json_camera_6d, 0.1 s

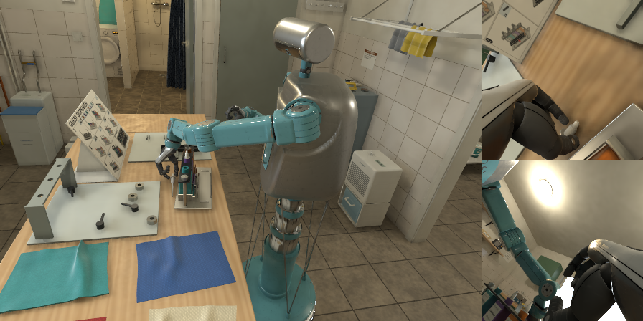R -64 -174 1377, -54 67 -51, -13 -66 -74, 22, tips 17 21 106, 17 72 108, 6 44 74. L -301 64 1294, 29 89 36, 95 -30 -2, 11, tips 15 -28 124, 15 -64 125, 7 -44 74. Base. Camera 740, 8 -87 -49
{"right": {"position": [-0.064, -0.174, 1.377], "rotation": [0.832, 0.331, -0.446, -0.130, -0.664, -0.736], "gripper": 0.022, "thumb": [0.017, 0.021, 0.106], "index": [0.017, 0.072, 0.108], "middle": [0.006, 0.044, 0.074]}, "left": {"position": [-0.301, 0.064, 1.294], "rotation": [-0.091, -0.347, 0.933, 0.953, -0.303, -0.019], "gripper": 0.011, "thumb": [0.015, -0.028, 0.124], "index": [0.015, -0.064, 0.125], "middle": [0.007, -0.044, 0.074]}, "base": [0.000, 0.000, 0.000]}

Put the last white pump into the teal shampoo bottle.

{"right": {"position": [-0.064, -0.174, 1.377], "rotation": [0.832, 0.330, -0.446, -0.131, -0.664, -0.736], "gripper": 0.022, "thumb": [0.017, 0.021, 0.106], "index": [0.017, 0.073, 0.108], "middle": [0.006, 0.044, 0.074]}, "left": {"position": [-0.301, 0.065, 1.295], "rotation": [-0.091, -0.347, 0.933, 0.952, -0.305, -0.021], "gripper": 0.006, "thumb": [0.015, -0.033, 0.124], "index": [0.015, -0.061, 0.125], "middle": [0.007, -0.044, 0.074]}, "base": [0.000, 0.000, 0.000]}
